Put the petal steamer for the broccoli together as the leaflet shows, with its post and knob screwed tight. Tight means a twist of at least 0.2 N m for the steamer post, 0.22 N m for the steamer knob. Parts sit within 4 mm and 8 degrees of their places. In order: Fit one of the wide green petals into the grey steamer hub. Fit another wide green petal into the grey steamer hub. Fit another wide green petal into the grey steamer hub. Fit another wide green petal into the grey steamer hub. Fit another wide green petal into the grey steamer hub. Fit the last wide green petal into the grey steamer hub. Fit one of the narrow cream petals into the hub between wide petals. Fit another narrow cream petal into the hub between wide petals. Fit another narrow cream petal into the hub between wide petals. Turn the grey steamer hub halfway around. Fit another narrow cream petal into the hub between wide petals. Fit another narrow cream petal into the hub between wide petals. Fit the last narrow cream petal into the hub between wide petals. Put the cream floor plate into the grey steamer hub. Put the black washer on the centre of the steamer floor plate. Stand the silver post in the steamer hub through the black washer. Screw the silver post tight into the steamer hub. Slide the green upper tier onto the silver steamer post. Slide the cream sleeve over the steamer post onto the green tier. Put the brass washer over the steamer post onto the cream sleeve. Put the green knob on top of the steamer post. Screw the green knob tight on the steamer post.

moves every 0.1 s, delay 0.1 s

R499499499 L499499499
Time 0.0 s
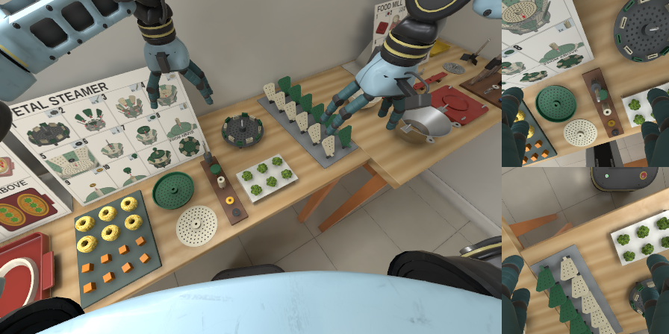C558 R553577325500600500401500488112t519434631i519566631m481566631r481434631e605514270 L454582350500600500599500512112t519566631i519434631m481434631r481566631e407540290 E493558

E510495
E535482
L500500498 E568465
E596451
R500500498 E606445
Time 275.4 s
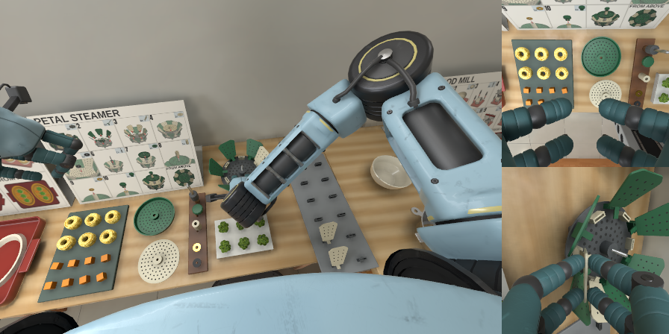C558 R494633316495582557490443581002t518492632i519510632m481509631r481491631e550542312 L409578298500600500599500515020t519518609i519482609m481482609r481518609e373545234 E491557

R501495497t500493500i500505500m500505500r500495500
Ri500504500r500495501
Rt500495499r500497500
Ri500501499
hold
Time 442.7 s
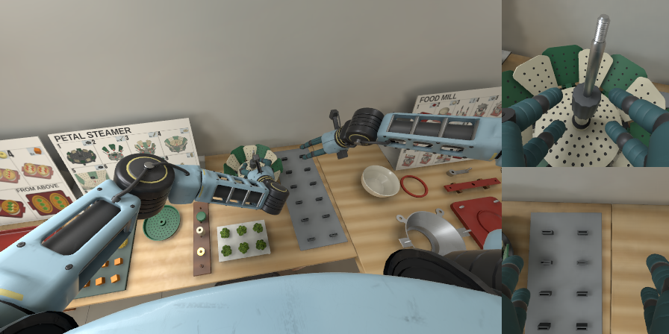C557 R560638354492591542598500519112t518434631i519565631m481565632r481435631e614555283 L502655346479557580594490532042t519529631i519471631m481472631r481528631e450583289 E491557

L499498498494500498500
L500497498491500497500
L500497498488500497500
L500496498484500496500
L499496498481500495500
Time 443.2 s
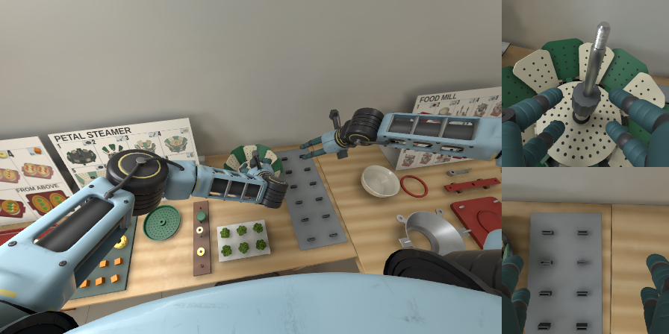C557 R560638354492591542598500519112t518434631i519565631m481565632r481435631e614555283 L502654346480565573594491533042t519529631i519471631m481471631r481529631e448581290 E491557

L499495499480500494500
L500495499480500494500
L499495499479501494500
L499495499479501494500
L499494499479500494500
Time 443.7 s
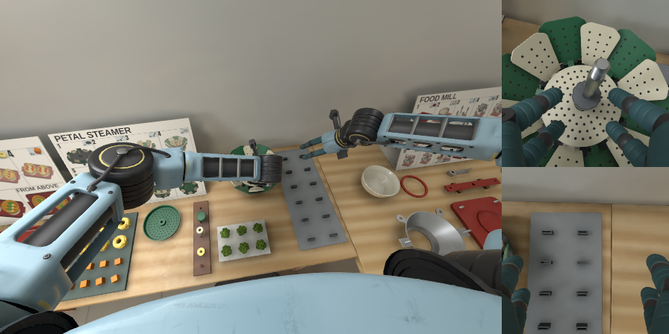C557 R560638354492591542598500519112t518434631i519565631m481565632r481435631e614555283 L502653345487586549593494535042t519529631i519471631m481471631r481529631e443578292 E491557

L499494500479500494500
L499494499479500495500
L499494500480500495500
L499494500480500494500
L499495500480500494500
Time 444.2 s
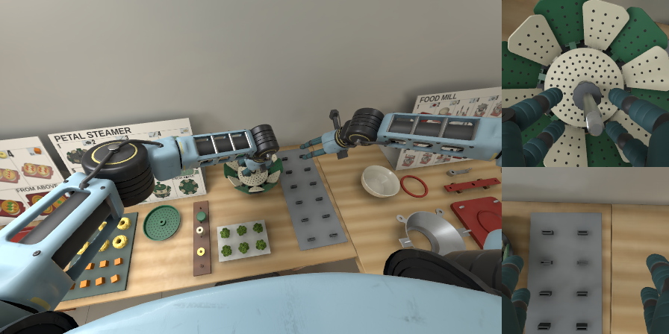C557 R560638354492591542598500519112t518434631i519565631m481565632r481435631e614555283 L502652345493597525593498537042t519529631i519471631m481471631r481529631e443577292 E491557

L499496500482501494500
L498497499485501496500
L499497499489500497500
L499498499492500498500
hold
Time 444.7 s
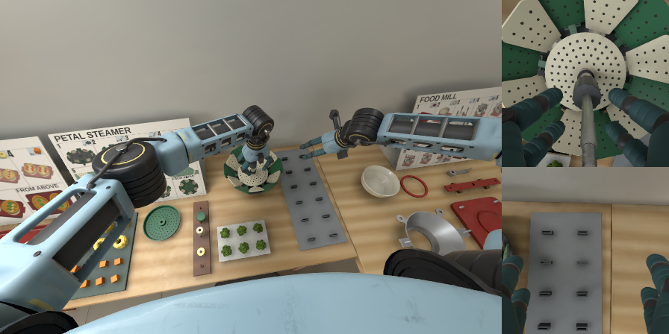C557 R560638354492591542598500519112t518434631i519565631m481565632r481435631e614555283 L502650345499600502593500537042t519529631i519471631m481471631r481529631e448577292 E491557

hold
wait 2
Lt500497500i500503500m500504500r500497500
Lt500496500i500504500m500505500r500495500
L498499499t500495500i500504500
Lt500499500i500502500m500502500r500498500
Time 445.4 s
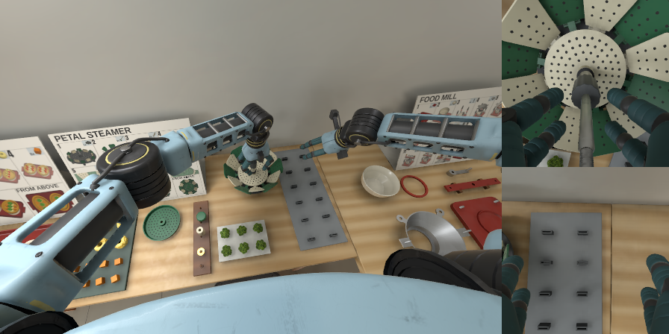C557 R560638354492591542598500519112t518434631i519565631m481565632r481435631e614555283 L503650345500600499593500536038t519527631i519473631m481474631r481527631e450577292 E491557

Lt500496499i500507499m500507498r500493499
Lt500499500i500501500m500502500r500499500
Lt500495499i500507498m500508498r500493498
L499498499t500500501i500499501m500498501r500502501
hold
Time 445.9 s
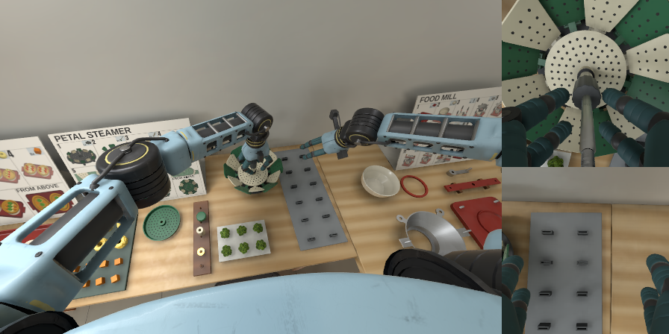C557 R560638354492591542598500519112t518434631i519565631m481565632r481435631e614555283 L502650345500600499593500536029t519523630i519478630m481479630r481522630e450577292 E491557

Lr500503501
Lt500501500
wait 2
Lt500495500i500505500m500505500r500495500
hold
Li500506500m500505500
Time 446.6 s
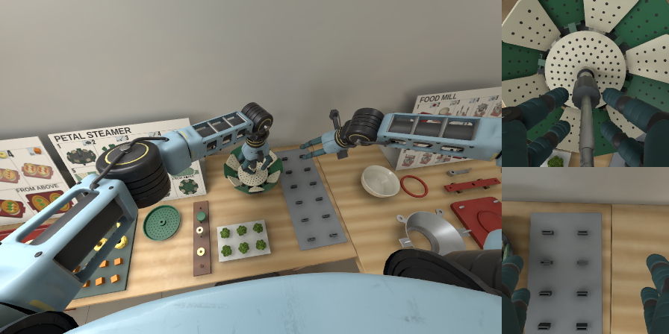C557 R560638354492591542598500519112t518434631i519565631m481565632r481435631e614555283 L502650345500600499593500536029t519523631i519477631m481478631r481523631e450577292 E491557

Lt500499500i500506500m500505500r500495500
Li500501500m500505500r500495500
L499499499m500505500r500495500
Lm500505500r500495500
Lm500505500r500495500
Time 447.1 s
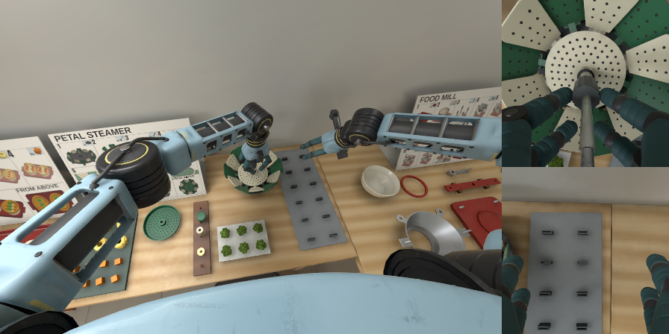C557 R560638354492591542598500519112t518434631i519565631m481565632r481435631e614555283 L502650345500600499593500536023t519520631i519481632m481485631r481515631e450577292 E491557

Lm500505500r500495500
Lm500505500r500495500
Lm500505500r500495500
Lm500505500r500495500
Lt500498500i500503499m500501500r500499500
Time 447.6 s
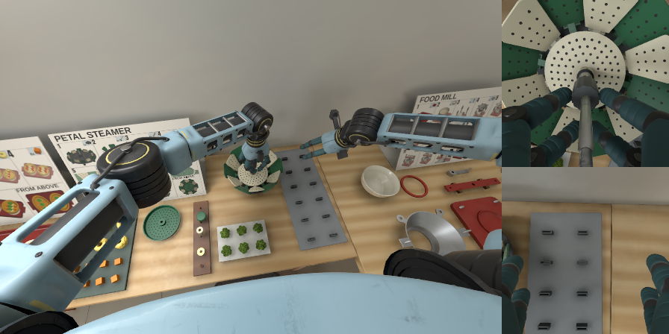C557 R560638354492591542598500519112t518434631i519565631m481565632r481435631e614555283 L502650345500600499593500536024t519520631i519480632m481492631r481509631e450577292 E491557

Lt500495498i500509497m500505497r500495497
Lt500494498i500511497m500507496r500493496
Lt500493498i500511497m500508496r500492496
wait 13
L499499498500502500500
L499499498500507500500
L499499498500512500500
L499499498500516500500
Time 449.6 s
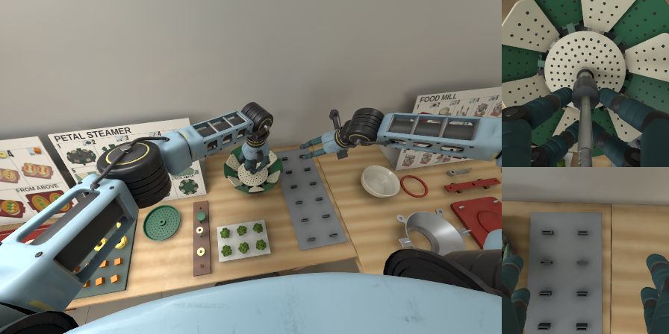C557 R560638354492591542598500519112t518434631i519565631m481565632r481435631e614555283 L502650345500600499594500533021t519518631i519481632m481494630r481506630e450577292 E491557

L499499498500517499500
L499499498500518499500
L499499499500516499500
hold
hold
